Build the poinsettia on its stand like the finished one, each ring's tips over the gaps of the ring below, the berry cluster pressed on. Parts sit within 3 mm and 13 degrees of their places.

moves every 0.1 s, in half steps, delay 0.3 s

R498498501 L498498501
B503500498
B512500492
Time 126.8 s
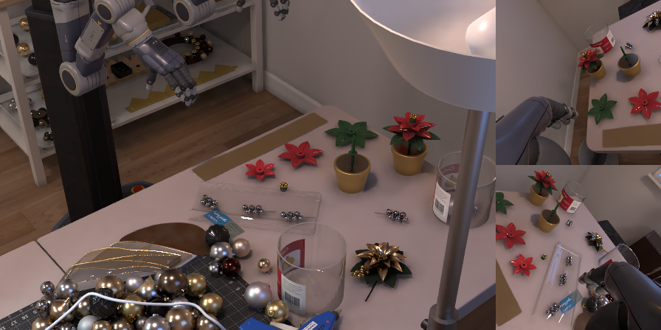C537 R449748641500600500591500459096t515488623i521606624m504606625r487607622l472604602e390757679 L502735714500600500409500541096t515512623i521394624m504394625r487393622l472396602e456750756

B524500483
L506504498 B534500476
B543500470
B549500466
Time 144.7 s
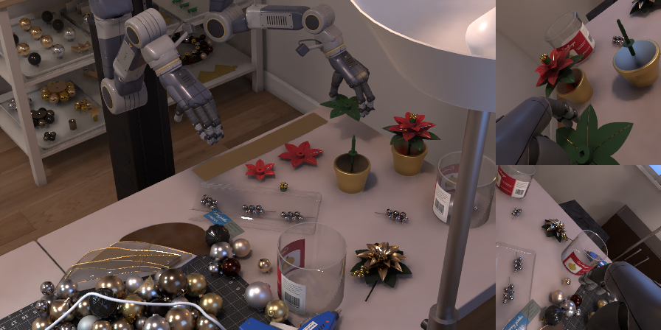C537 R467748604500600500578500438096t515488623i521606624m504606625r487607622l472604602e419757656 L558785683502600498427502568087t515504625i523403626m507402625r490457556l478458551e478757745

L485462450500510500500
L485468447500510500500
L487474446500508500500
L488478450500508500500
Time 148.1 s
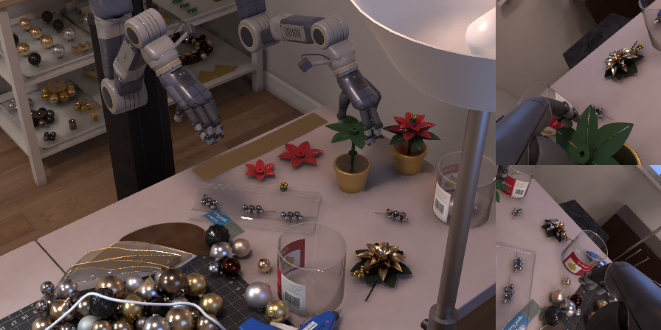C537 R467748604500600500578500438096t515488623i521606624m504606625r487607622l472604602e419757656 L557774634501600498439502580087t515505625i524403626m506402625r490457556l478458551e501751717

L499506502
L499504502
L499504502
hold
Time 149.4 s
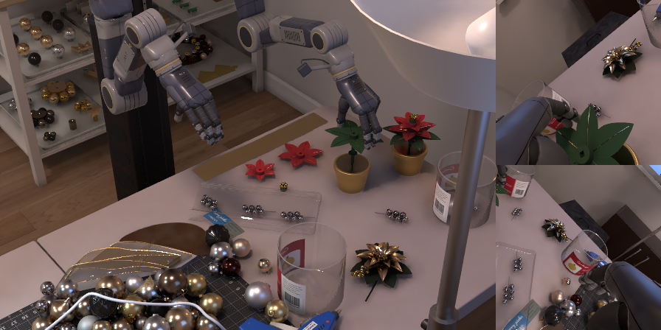C537 R467748604500600500578500438096t515488623i521606624m504606625r487607622l472604602e419757656 L557777634501600498439502580087t515505625i524403626m506402625r490457556l478458551e501751718

L499502502
hold
hold
hold
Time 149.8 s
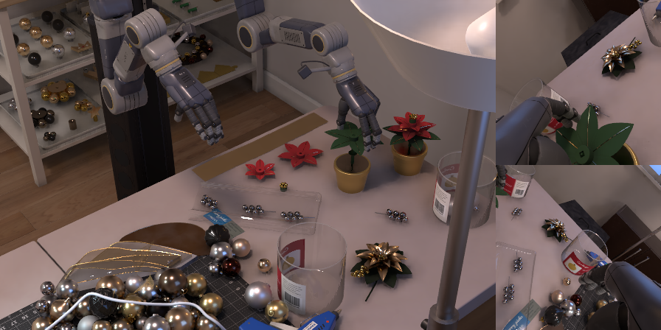C537 R467748604500600500578500438096t515488623i521606624m504606625r487607622l472604602e419757656 L557778634501600498439502580087t515505625i524403626m506402625r490457556l478458551e501751718

L499498502500502500500
L499500502500504500500
hold
L499502502
L499502502
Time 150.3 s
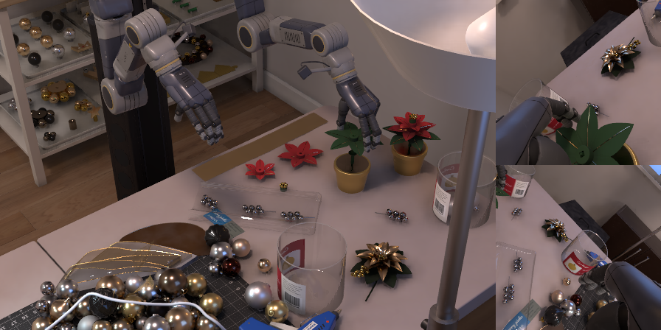C537 R467748604500600500578500438096t515488623i521606624m504606625r487607622l472604602e419757656 L557778634501600498441502580087t515505625i524403626m506402625r490457556l478458551e501751718

L499504502
L499504502
L499504502
L499504502
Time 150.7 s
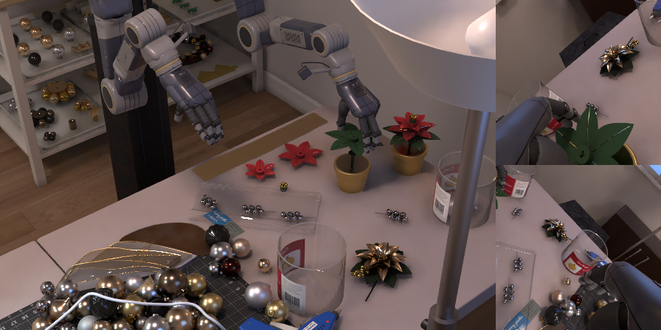C537 R467748604500600500578500438096t515488623i521606624m504606625r487607622l472604602e419757656 L557779634501600498441502581087t515505625i524403626m506402625r490457556l478458551e501751718

L499504502t502487502i500506501
L499502502
hold
hold
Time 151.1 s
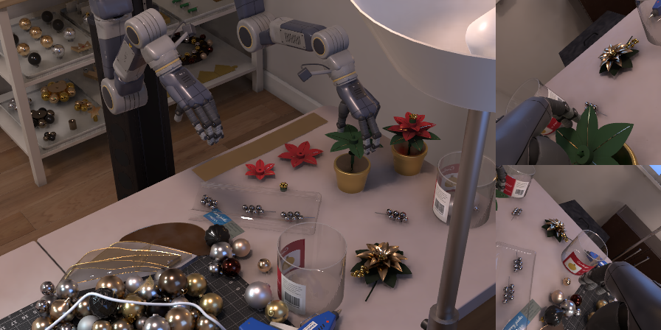C537 R467748604500600500578500438096t515488623i521606624m504606625r487607622l472604602e419757656 L557780634501600498441502581087t515505625i524403626m506402625r490457556l478458551e500751719

L499502502
L499506502
L499508502
L499508502t500487502m499507501
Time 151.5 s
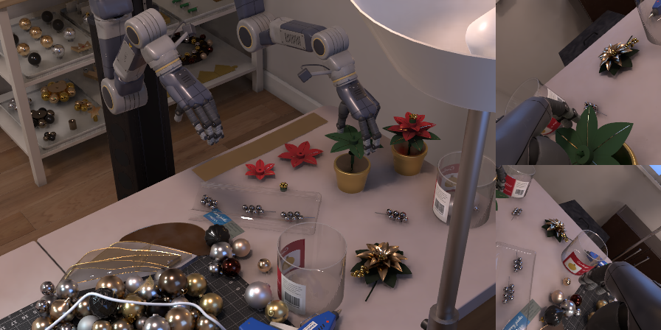C537 R467748604500600500578500438096t515488623i521606624m504606625r487607622l472604602e419757656 L557780634501600498441502581087t516505625i523403626m506402625r490457556l478458551e500751719

L499510502
L499512502
L499512502
L499512502
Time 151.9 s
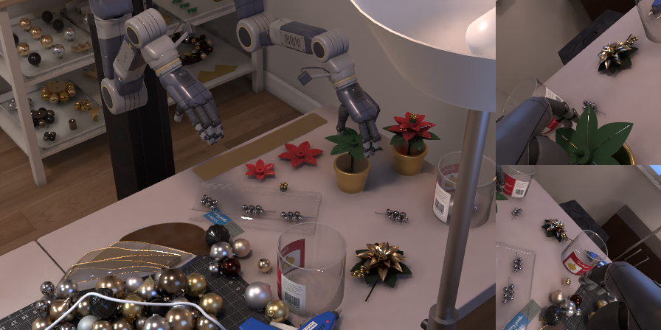C537 R467748604500600500578500438096t515488623i521606624m504606625r487607622l472604602e419757656 L557783634501600498441502581087t515505625i523403626m506402626r490457556l478458551e500752719

L499510502
L499508502
L499506502t499487502i502506501
L499506502
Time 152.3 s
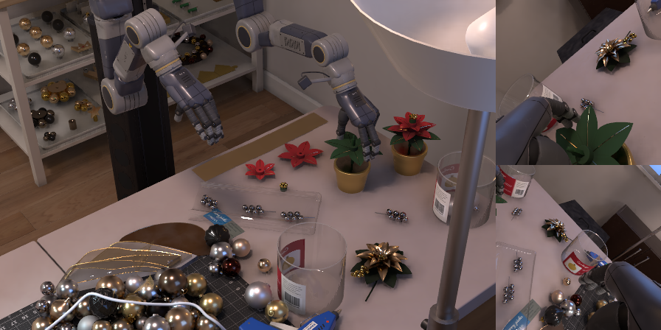C537 R467748604500600500578500438096t515488623i521606624m504606625r487607622l472604602e419757656 L557786634501600498441502581087t515505625i523403626m506402626r490457556l478458551e500752720

hold
L499502502
hold
hold
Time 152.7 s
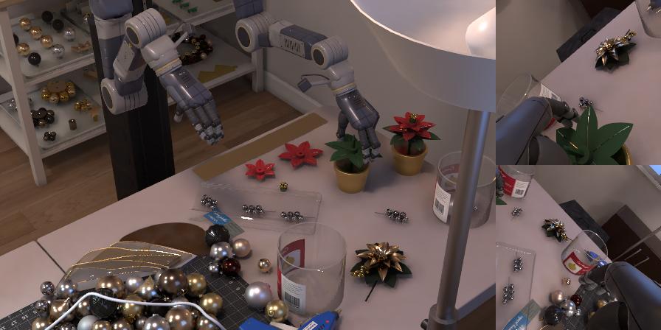C537 R467748604500600500578500438096t515488623i521606624m504606625r487607622l472604602e419757656 L557787634501600498441502581087t514505625i524403626m506402626r490457556l478458551e499752720

Lt500490502i501505501m499505500
Lt500497500i500502500m500502500
Lt500501500i500499500m500499500
Lt500502500i500498500m500498500
Lt500503499i500496500m500496500
Lt500503499i500499500m500496500
Lt501503499i500495499m500495500r500502504l500502504
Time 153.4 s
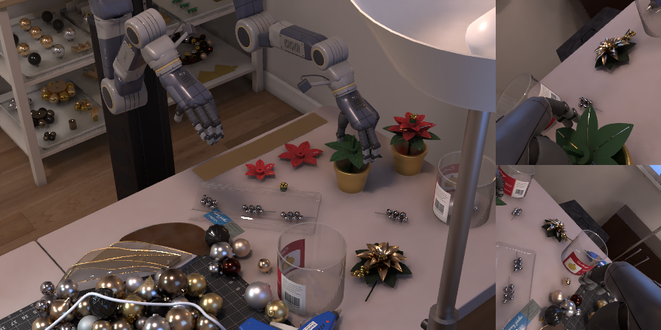C537 R467748604500600500578500438096t515488623i521606624m504606625r487607622l472604602e419757656 L557787634501600498441502581090t514507625i523402626m507401626r490457556l478458551e499752720

Ll500501503
Li500496499r500502507l501502506
Lt500502500m500499500
Ll500500503
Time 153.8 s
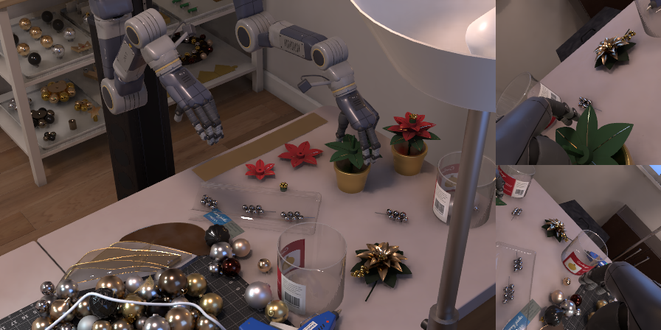C537 R467748604500600500578500438096t515488623i521606624m504606625r487607622l472604602e419757656 L557787634501600498441502581096t515510624i524397625m507396626r490458558l478460553e499752720

Lr500500502l500500502
Lr500500502l500500502
L500494503r500500502
L500490503
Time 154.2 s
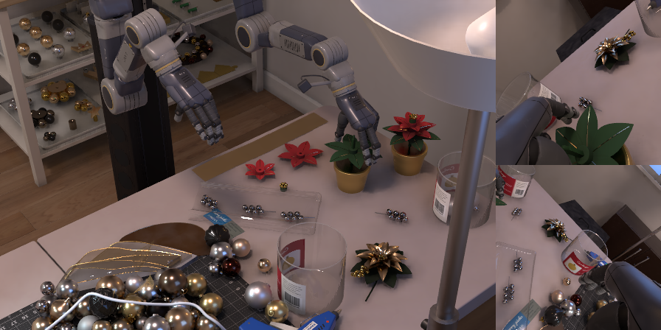C537 R467748604500600500578500438096t515488623i521606624m504606625r487607622l472604602e419757656 L557787634501600498441502581096t515512623i524395624m507394626r490460564l479460558e499752720

L499482502
L499474502
L499462502
L499456502
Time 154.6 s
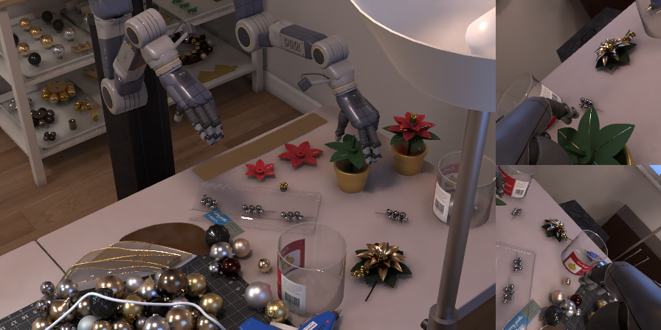C537 R467748604500600500578500438096t515488623i521606624m504606625r487607622l472604602e419757656 L557785634501600498441502581096t515512623i524395624m507394626r490460566l479461559e500752720

L499452502
L499452502
L499462502
L500474503
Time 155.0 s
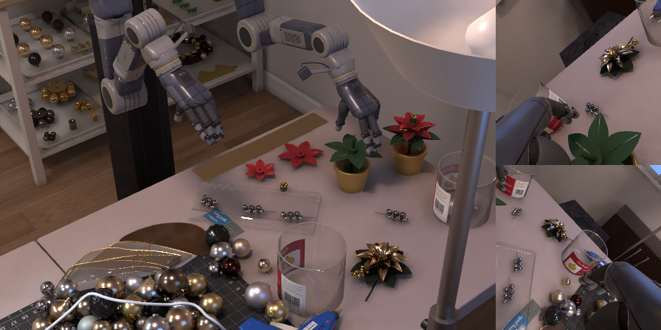C537 R467748604500600500578500438096t515488623i521606624m504606625r487607622l472604602e419757656 L557776634501600498441502581096t515512623i524395624m507394626r490460566l479461559e501751718

L499486504
hold
L499498502
hold
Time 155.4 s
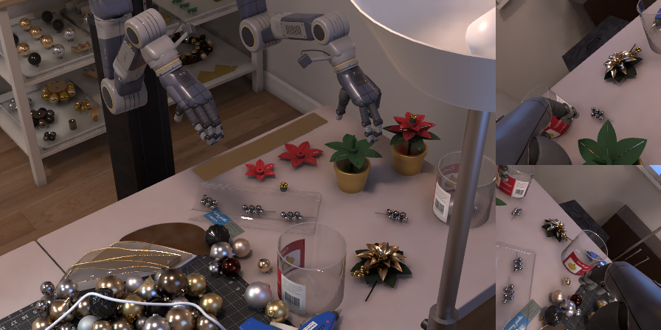C537 R467748604500600500578500438096t515488623i521606624m504606625r487607622l472604602e419757656 L557770634501600498441502581096t515512623i524395624m507394626r490460566l479461559e502750716

hold
L496498505
L492496509
L484494515
L476492521500502500500t500499500m500501499
L471492527500508500500
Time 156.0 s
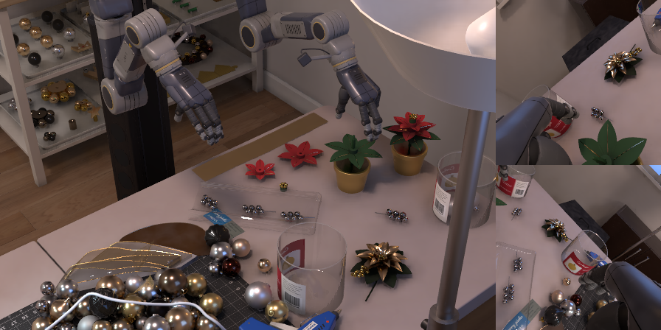C537 R467748604500600500578500438096t515488623i521606624m504606625r487607622l472604602e419757656 L556770635501600498441502581096t515512623i524395624m507394626r490460566l479461559e502750717

L465494533500512500500t500498501m500499500
L461496538500514500500i500501500m500501500
L459498541500516500500i500502501
L453504547500518500500
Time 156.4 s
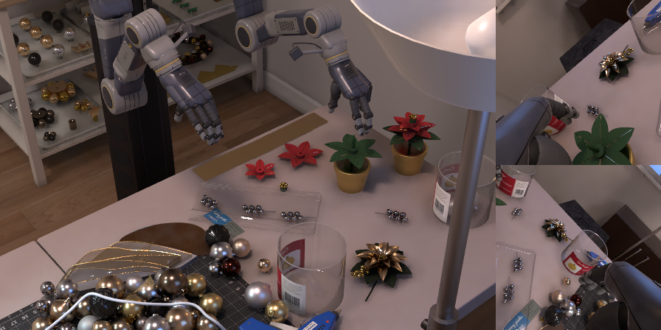C537 R467748604500600500578500438096t515488623i521606624m504606625r487607622l472604602e419757656 L549768641502600498446503584096t515511623i523395624m507394625r490460566l479461559e498753722

L448512550502520501500t500499500i500502500
L447522552502520501500i500501500m500502500
L448530550500520500500t500498500i500501500m500501500
L455538545500522500500m500502500
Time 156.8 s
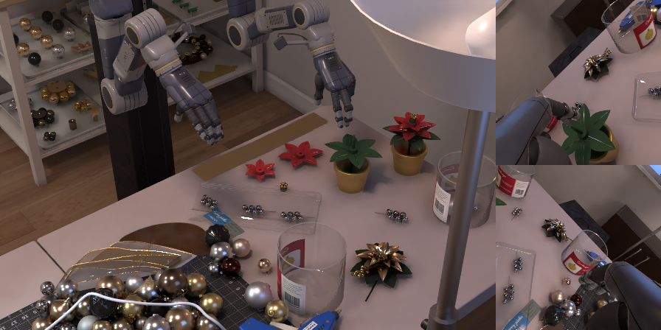C537 R467748604500600500578500438096t515488623i521606624m504606625r487607622l472604602e419757656 L540770650501600498457502590096t515510624i523397625m507396625r490460566l479461559e491756731

L464544538502522501500i500501500
L471556530502522501500
L476568527500520500500
L484572518500514500500
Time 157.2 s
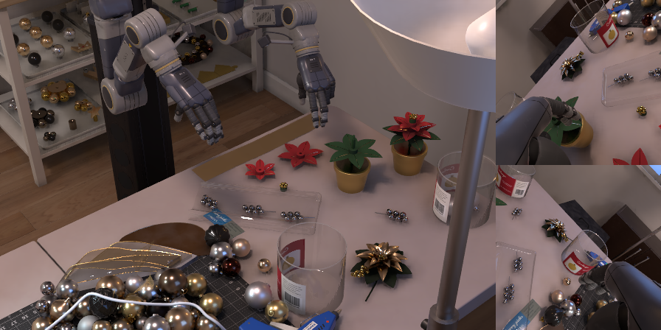C537 R467748604500600500578500438096t515488623i521606624m504606625r487607622l472604602e419757656 L530778660501600498472502596095t515508624i523398625m507398625r490460566l479461559e482757743

L489572509500508500500
L496566505
L497560503
L499554502
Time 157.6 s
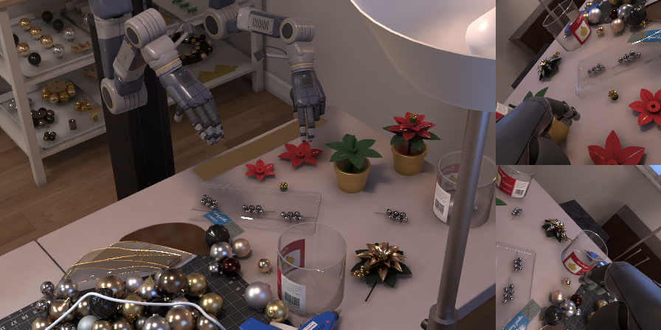C537 R467748604500600500578500438096t515488623i521606624m504606625r487607622l472604602e419757656 L526793664501600498483502599094t515508624i523399625m507398625r490460566l479461559e476757749

L500548500
L500540500
L499532502
L499520502
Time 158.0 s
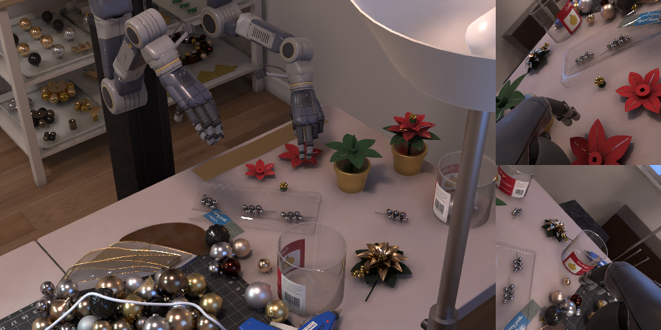C537 R467748604500600500578500438096t515488623i521606624m504606625r487607622l472604602e419757656 L526806664501600498483502599094t515508624i523399625m507398625r490460566l479461559e475757750

L499512502
hold
L500502503
hold
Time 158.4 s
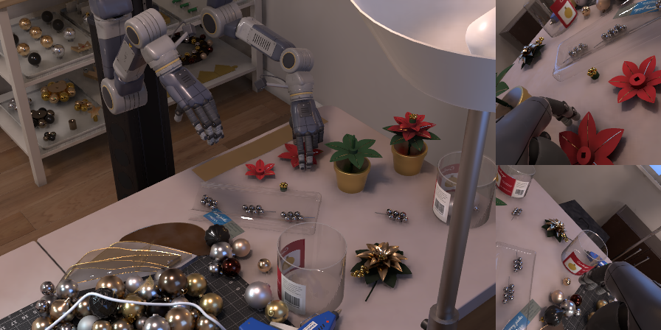C537 R467748604500600500578500438096t515488623i521606624m504606625r487607622l472604602e419757656 L526811664501600498483502599094t515508624i523399625m507398625r490460566l479461559e475757750

L499500502
Lt500494500i500505500m500505500
Lt500493500i500506500m500506500
Lt500493500i500506500m500506500
Lt500493500i500506500m500506500
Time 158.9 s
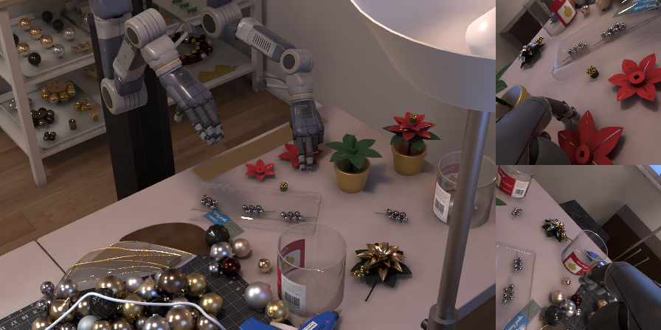C537 R467748604500600500578500438096t515488623i521606624m504606625r487607622l472604602e419757656 L526812664501600498483502599094t515507624i523399625m507398625r490460566l479461559e475757750

Lt500493500i500506500m500505500
Lt500498500i500501500m500505500
Lt500493501i500502501m500502501
Lt500487501i500505501m500504500r500500498l500500498
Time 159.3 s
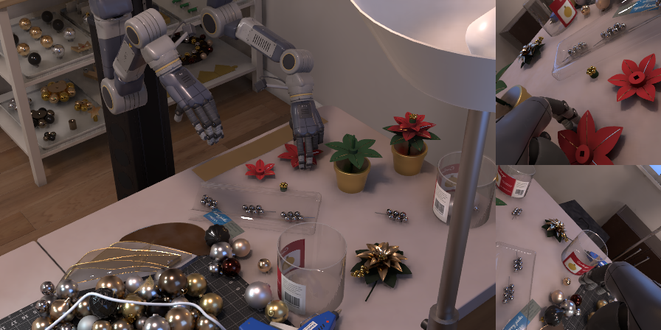C537 R467748604500600500578500438096t515488623i521606624m504606625r487607622l472604602e419757656 L526812664501600498483502599077t515499624i523408625m507406625r490460566l479461559e475757750

Lt500482501i500508501m500507500r500500497
Li500509500l501500497
Lt501485500r500500497
Lm499508499r500500497l501499498
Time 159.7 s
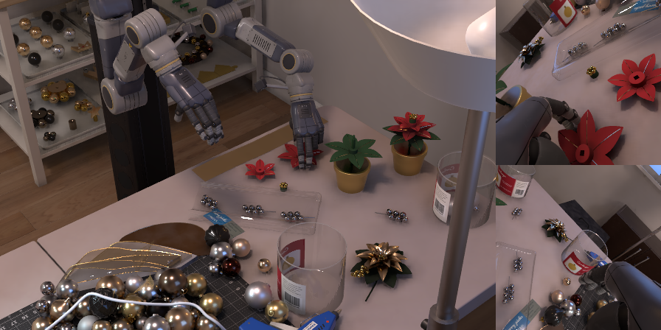C537 R467748604500600500578500438096t515488623i521606624m504606625r487607622l472604602e419757656 L526812664501600498483502599074t515496625i523408626m507407625r490460564l479461558e475757750

Ll500500498
L499498502r500500497l500500498
L499494502
L499490502m499506500r500499497l500499498
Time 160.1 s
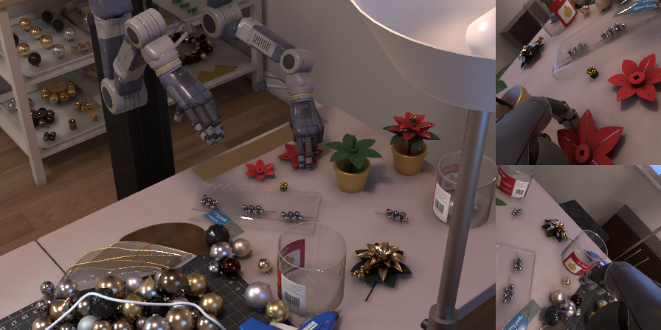C537 R467748604500600500578500438096t515488623i521606624m504606625r487607622l472604602e419757656 L526812664501600498483502599072t515495625i523409625m507408625r490460561l479460555e475757750

L499486502
L499482502
L499478502r499499499l500499499
L500476500
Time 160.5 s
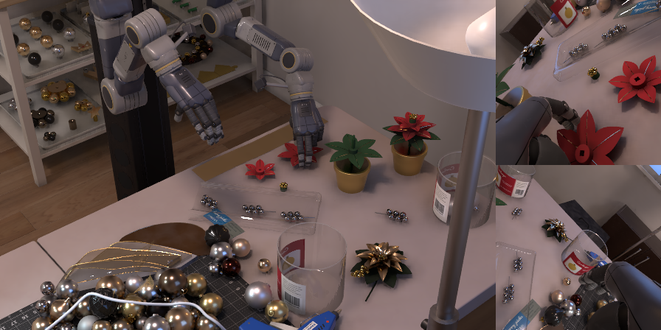C537 R467748604500600500578500438096t515488623i521606624m504606625r487607622l472604602e419757656 L526810664501600498483502599072t515495625i523409625m507408625r491459557l479460553e475757750

L500472500
L499474502r500499499l500499499
L499484502
hold
